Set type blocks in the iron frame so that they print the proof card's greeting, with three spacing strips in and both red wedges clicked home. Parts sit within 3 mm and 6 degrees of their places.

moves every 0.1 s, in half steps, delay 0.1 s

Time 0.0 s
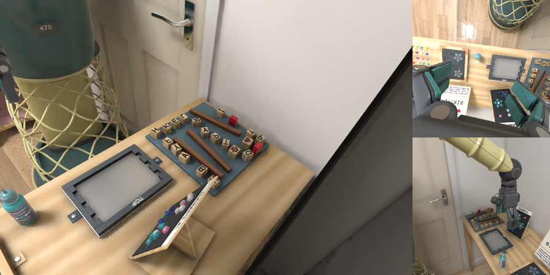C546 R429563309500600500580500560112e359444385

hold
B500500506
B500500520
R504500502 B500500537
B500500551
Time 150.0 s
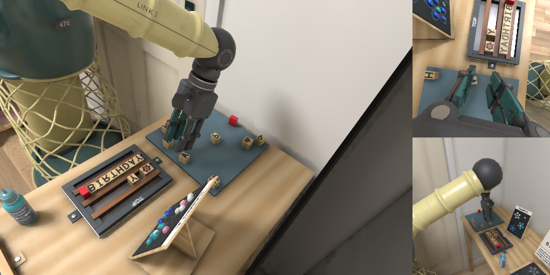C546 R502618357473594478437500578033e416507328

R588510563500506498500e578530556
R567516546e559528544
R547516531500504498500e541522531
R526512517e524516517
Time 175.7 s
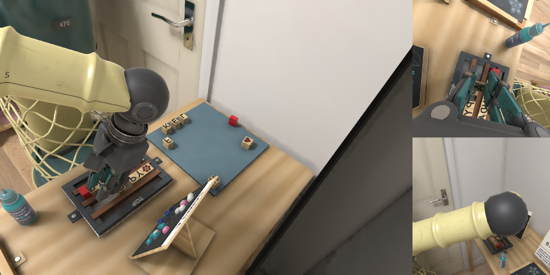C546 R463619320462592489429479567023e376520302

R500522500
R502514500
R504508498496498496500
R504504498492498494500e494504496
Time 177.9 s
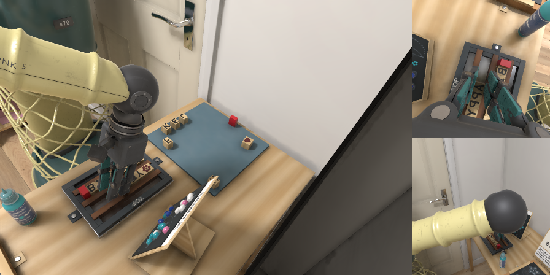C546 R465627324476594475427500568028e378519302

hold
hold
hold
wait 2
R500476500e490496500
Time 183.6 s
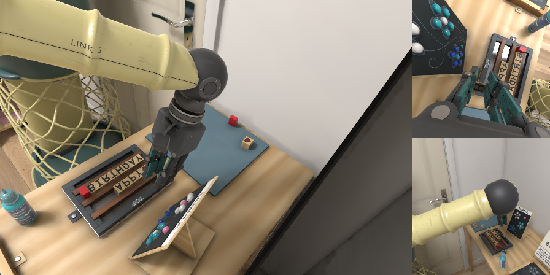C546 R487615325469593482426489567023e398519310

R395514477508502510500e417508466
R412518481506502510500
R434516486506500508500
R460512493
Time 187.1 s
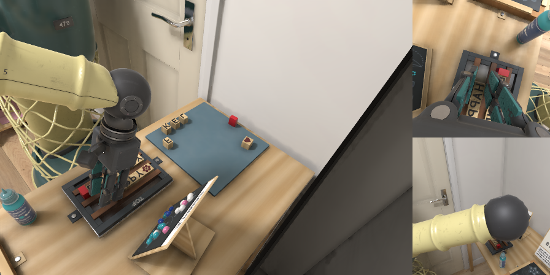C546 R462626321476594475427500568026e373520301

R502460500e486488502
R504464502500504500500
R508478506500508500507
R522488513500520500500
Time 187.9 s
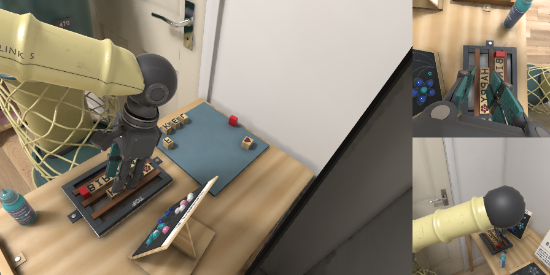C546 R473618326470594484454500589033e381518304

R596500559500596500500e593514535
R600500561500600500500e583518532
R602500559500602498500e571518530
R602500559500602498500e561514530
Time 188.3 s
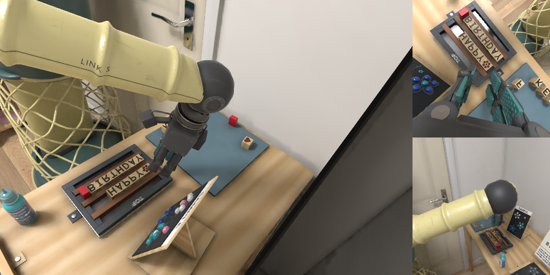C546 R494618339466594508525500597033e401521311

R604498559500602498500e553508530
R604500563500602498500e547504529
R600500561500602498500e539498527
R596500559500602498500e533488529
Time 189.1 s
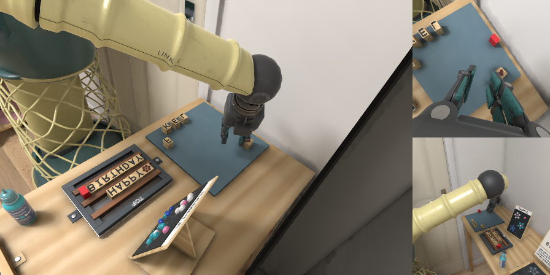C546 R536619365504594534599501485033e423519327

R553510534500556498500e531480539
R539514523498540498500
R526514517498526496500
R514510508498514496500
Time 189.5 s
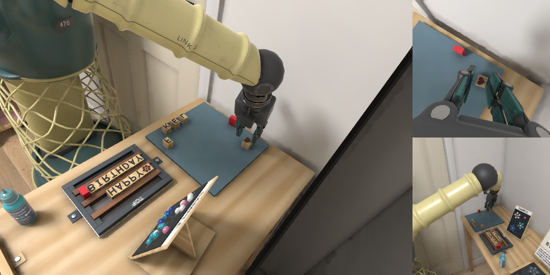C546 R546621371516594530586501450033e430514336

R506506504500506498500
R502504500500502500500
hold
hold
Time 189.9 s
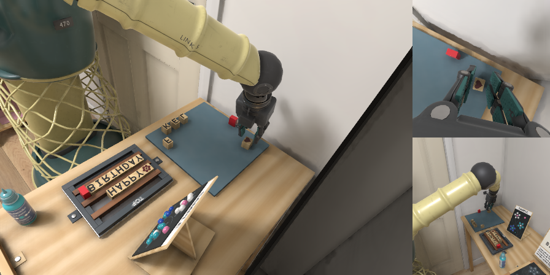C546 R548623372519594529584500446033e431514338

hold
hold
R500504502
R502508502500498500500
R502514502
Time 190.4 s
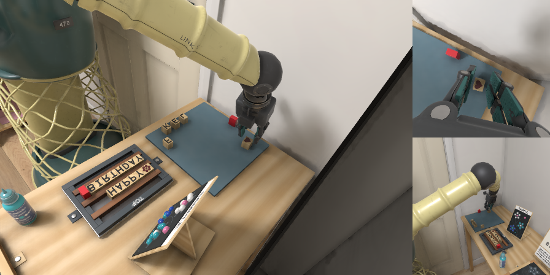C546 R548623372519594529584500446033e432514338

R502518500
R500514500
R500508500
hold
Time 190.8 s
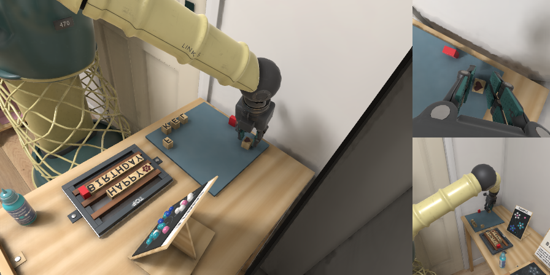C546 R548626372518594529585500447033e433516338

hold
R500498500500500500483
hold
hold
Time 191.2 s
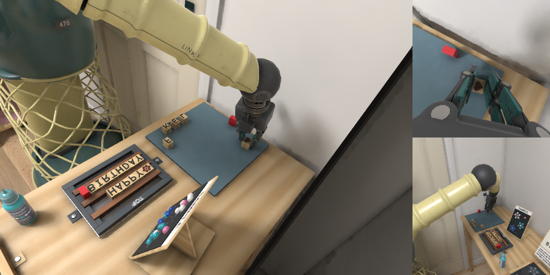C546 R548627372518594529585500447023e433516338

R500500502
hold
R500500500500500500492
R500500500
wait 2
R500472500e492488498
R500446500e484476498
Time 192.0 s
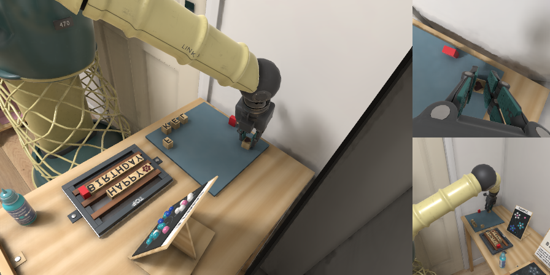C546 R548627372518594529585500447023e433516338

R498444498500498500500
R492464496500492500500
R480482485500480498500
R465490475498464498500
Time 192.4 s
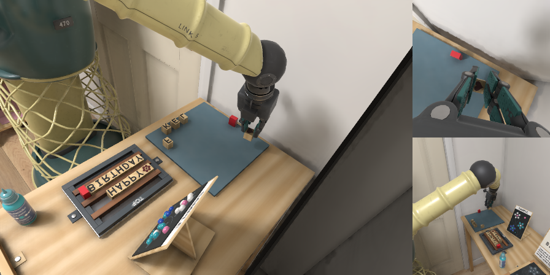C546 R547617372518594529586500449023e430512337

R443494462498444496500e460526447
R425496450498428496500e448536434
R408500437500414496500e440542430
R396500433502404496500e440538436
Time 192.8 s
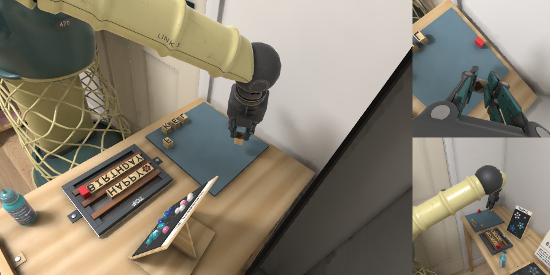C546 R536615364509594533599496485023e421516327

R392498433502398496500e440534444
R392496433502398496500e443528452
R394500433504396496500e447522460
R396504433504396498500e451518467
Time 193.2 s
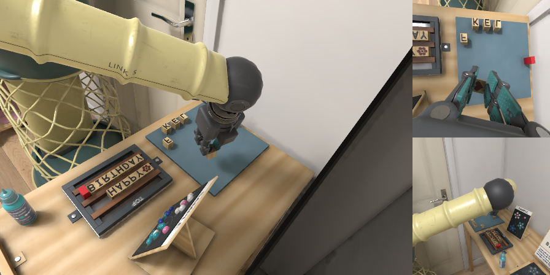C546 R513615349489594533583491555023e407523314

R396502433504396498500e449514469
R396498431506396500500e445506470
R396496433506398502500e441498474
R398500439506402502500e435500474
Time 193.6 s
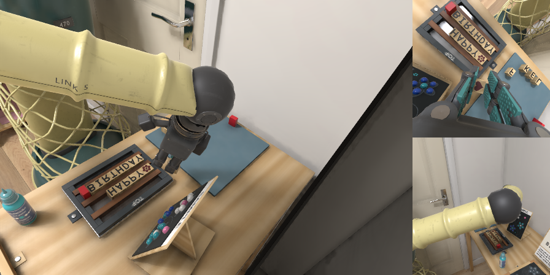C546 R491615334470593520520485597023e394525306

R404500445504410502500e433500476
R413500449504418504500e435496480
R429504458504430504500e444498484
R445512468502444504500e454502487
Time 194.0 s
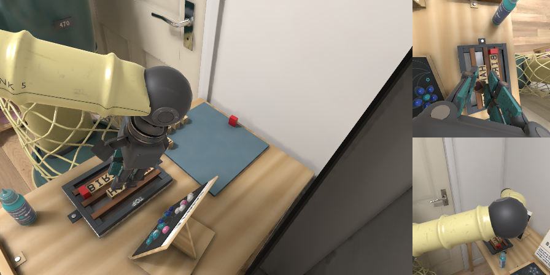C546 R470615322462593501456481588023e379525301

R459516477500460504500e468508489
R470518485500474502500e478506493
R482514491500486502500
R492506498500492500500
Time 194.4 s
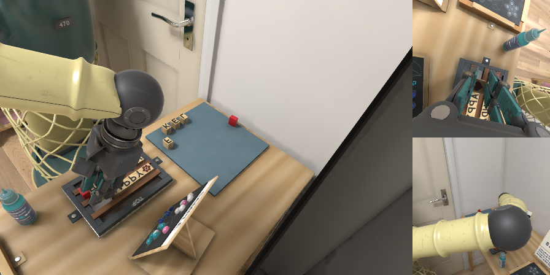C546 R461618316462592490431479569023e371526298

hold
R500500500500500500500
hold
hold
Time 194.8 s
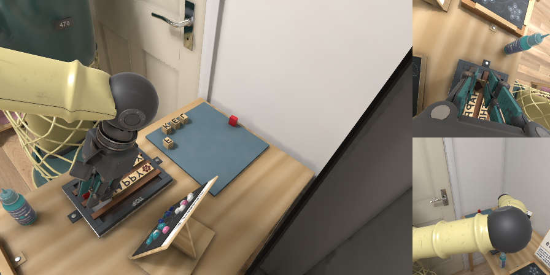C546 R459619316462592488428479567023e370526298

hold
R500508502
R500518502
R500520500
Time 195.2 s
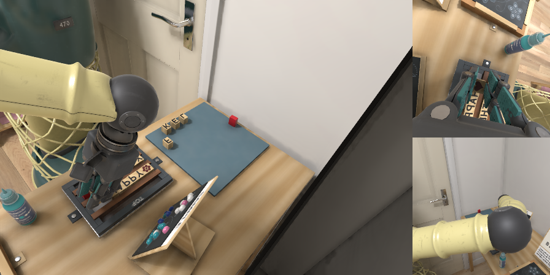C546 R459620316462592488429479567023e370527298

R502516498
R502510498498500498500
R502506500494500494500
R498506504488500486500e480500495
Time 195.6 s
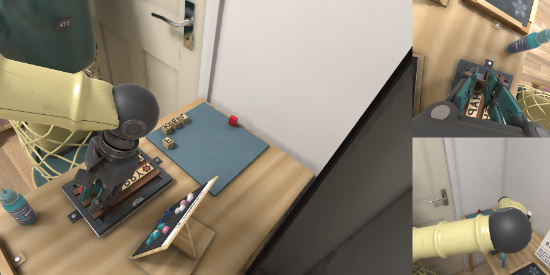C546 R460624315464592487428481567023e371527298

R496510506483500481500
R496514506483500481500
R498514506486500486500
R500510506492500492500
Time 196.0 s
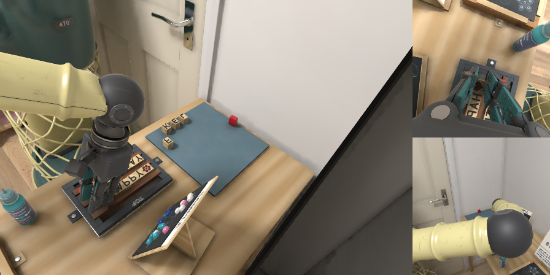C546 R459626317474594477427496568023e367527297

R502506504
hold
R502502502
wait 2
R502502500502500500514
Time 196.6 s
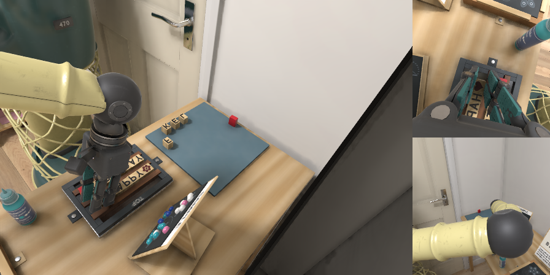C546 R459627317476594475427500568023e367526297

R502502500502500500503
hold
R498500502
hold
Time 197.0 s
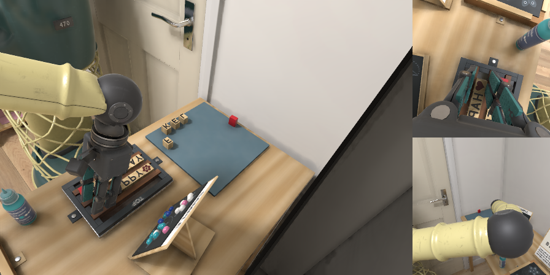C546 R459627317476594475427499568026e367527297

hold
hold
hold
R500480500e494498500
R500462500e490490502
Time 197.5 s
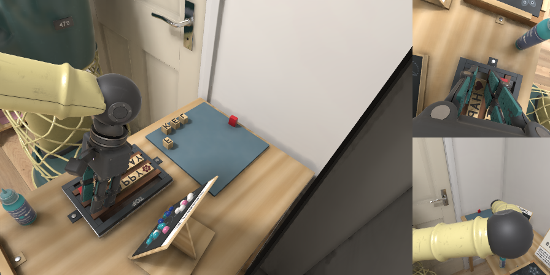C546 R459626317476594476427499568026e366527297

R502462504e490486502
R510476510500500498506
R525488525504500496500
R541494539508498494500
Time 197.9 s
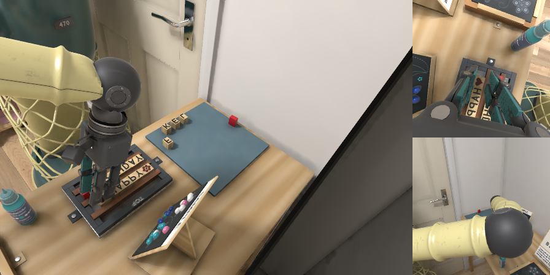C546 R460620319478594476427500568031e365525298

R562496560512498490500e544506507
R582498578514496486500e558512510
R595500591517496482500e570514514
R605502599519496483500e578516518
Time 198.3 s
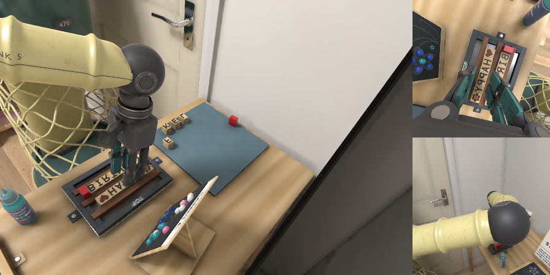C546 R475619333485598484425499566032e375525300

R607504603521496483500e579522520
R607504601521496481500e573526520
R605500601523496481500e571528522
R603498603523496481500e569528524
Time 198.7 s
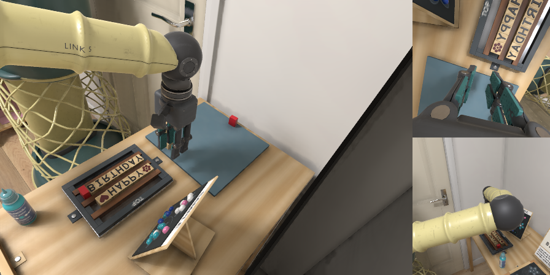C546 R498620354498600499423499564032e392529304

R605496603521496481500e573532528
R607496601521496481500e575534532
R601496595521496483500e571534534
R594496587518496485500e563532534
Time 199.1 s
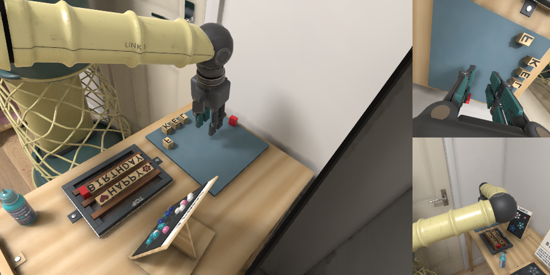C546 R520619376510598514421499562032e409536311

R580496572516498484500e553532530
R564502560514498486500e541532523
R547504543510498490500e530526517
R531508529506498494500e518520511
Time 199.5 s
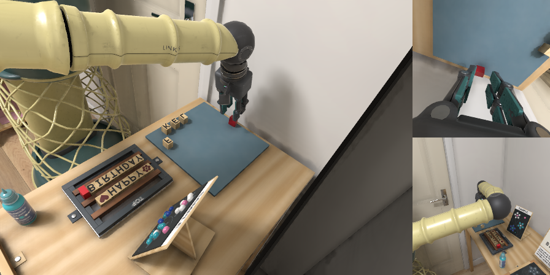C546 R536619391518595525420499560032e422542318

R520504517504500496500
R508504508
hold
R500500500500500498500
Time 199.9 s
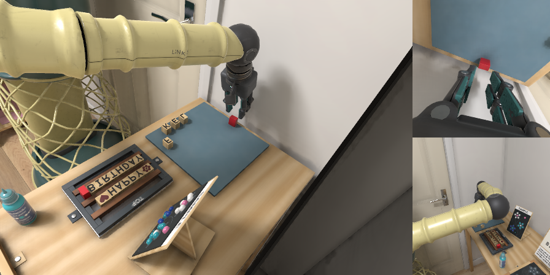C546 R540620394520594528420499560032e425545320

hold
hold
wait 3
R498500500
hold
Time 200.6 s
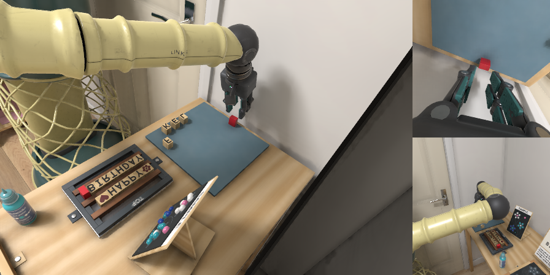C546 R540620394520594528420500560032e425545320

hold
hold
Re504482506
Re504450514
Re507426524
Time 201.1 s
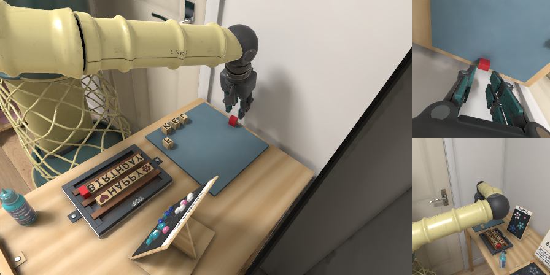C546 R540620394520594528420500560032e425544320

R500498502e509420530
Re509422534
Re509428536
Re511430540
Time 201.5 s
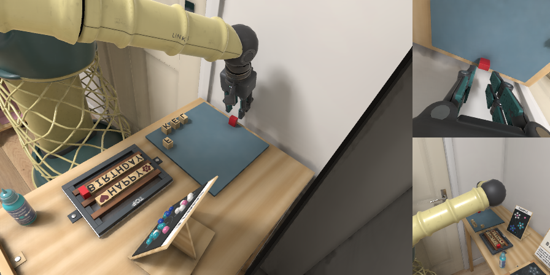C546 R540620394520594528420500560032e426527326

Re511432544
Re513436546
Re513442546
Re513444548
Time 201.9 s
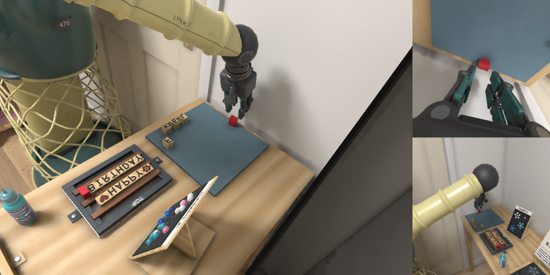C546 R540620394520594528420500560032e429513336

Re513450550
Re512452552
Re512456552
Re513460550
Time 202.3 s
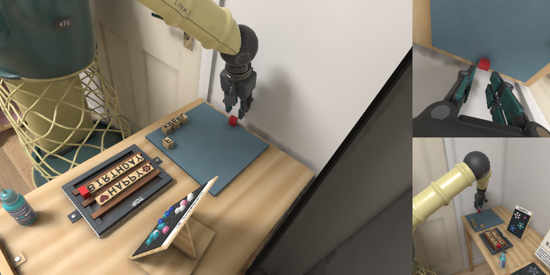C546 R540620394520594528420500560032e431502346

Re509474534
hold
hold
hold
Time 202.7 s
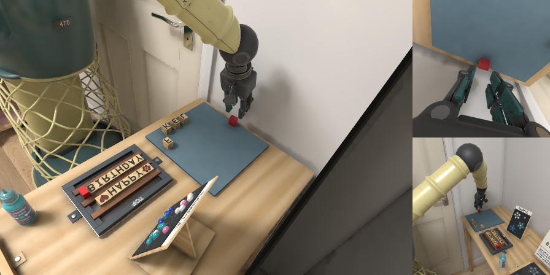C546 R540620394520594528420500560032e433496353

hold
R502512500
R502522498
R502528498500502500500
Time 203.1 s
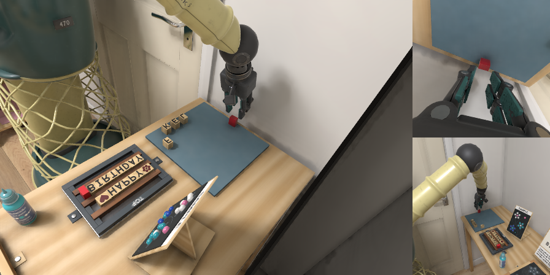C546 R540621394520594528420500560032e433497353

R500524500
R498516502
R498510500
hold
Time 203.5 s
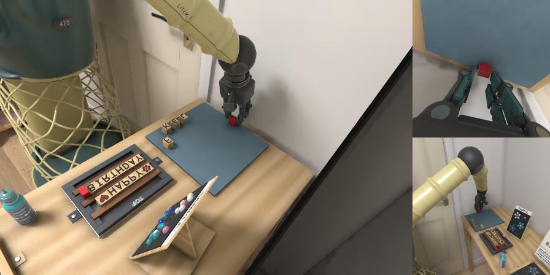C546 R540626394520594527420500560032e435499353

hold
R500498500500500500483
hold
hold
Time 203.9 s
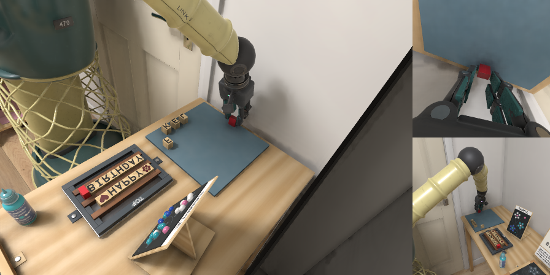C546 R540626394520594527420500560023e435500353

hold
hold
R500500500500500500491
hold
hold
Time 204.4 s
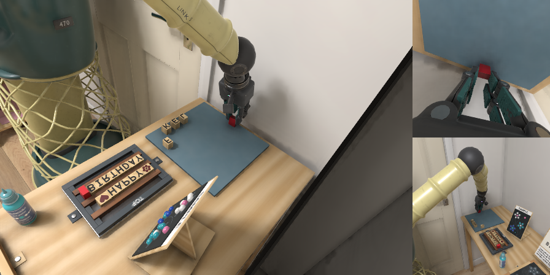C546 R540627394520594527420500560022e435500353

Re496506492
Re493520474
Re489534458
Re487540452
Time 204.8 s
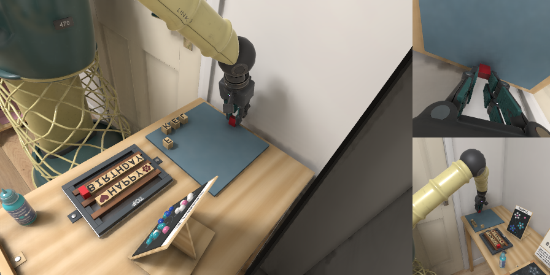C546 R540626394520594527420500560022e435502350

Re487544452
R500500502e487548452
Re487550454
Re487554454
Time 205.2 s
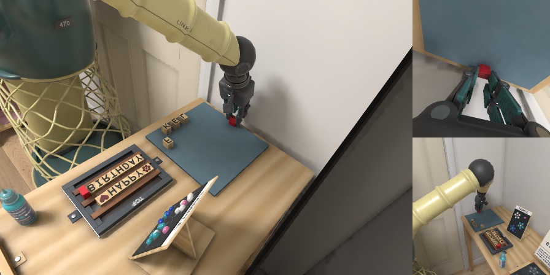C546 R540626394520594527420500560022e432511340

R500490500e485542462
R500464500e485510480
R498446500e482482493
R496452498500504500500e484474500
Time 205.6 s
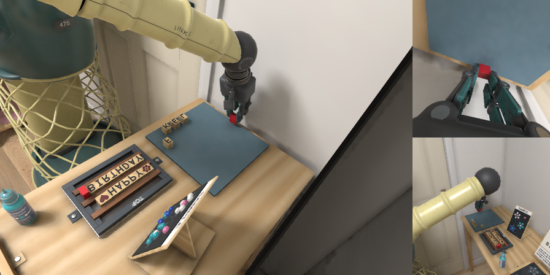C546 R540620394521594527420500560022e428516333

R488470490500512500500
R477484475498526500500
R459490461498544498500e458440497
R438494446496562498500e448410512
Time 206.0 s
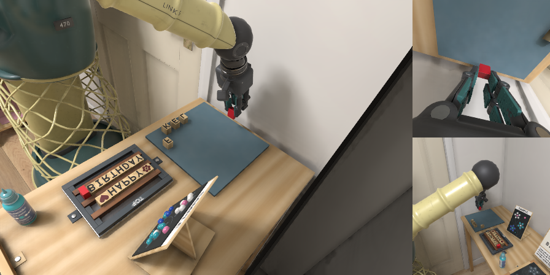C546 R536616390525594523430501571022e424510333

R426500436496576498500e454378553
R422498434494580500500e467362591
R422496436494580502500e484366624
R422498432492582502500e504378654
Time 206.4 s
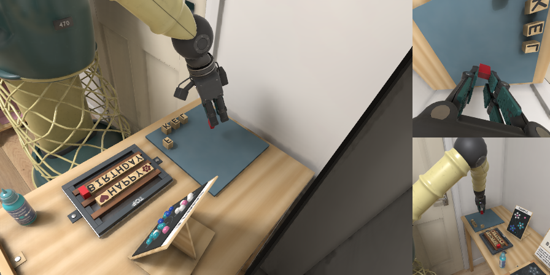C546 R520615376535594504478504598022e414487342

R418500426492590504500
R412500419492598504500
R407500411492606506500
R403502403492610508500e533482613
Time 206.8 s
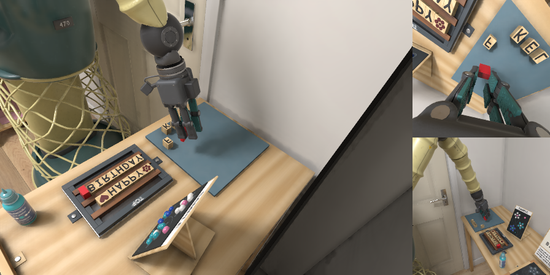C546 R502616359527594478545507589022e416465376

R403502399494612508500e528500563
R403502399496614508500e525512525
R409502403496612510500e524520493
R415502406498608510500
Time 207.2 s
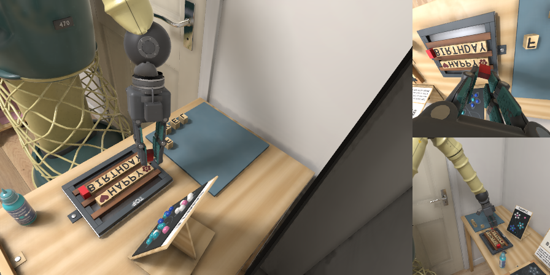C546 R478615335493593465598513516022e422464390

R419504410500598510500
R424506420502588508500
R436510436502574506500e506528444
R449514449502558506500e504528444
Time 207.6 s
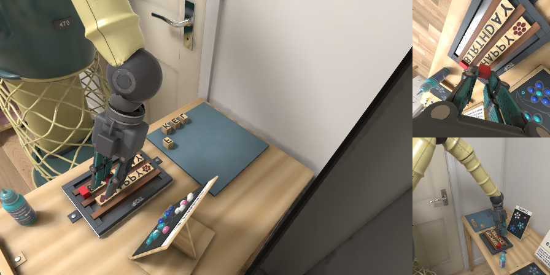C546 R463616319470593477589518458022e424468383

R463518461502542504500e505526458
R477520475502528502500e507522470
R486512488500514502500e505514482
R492506494500506502500e502506492
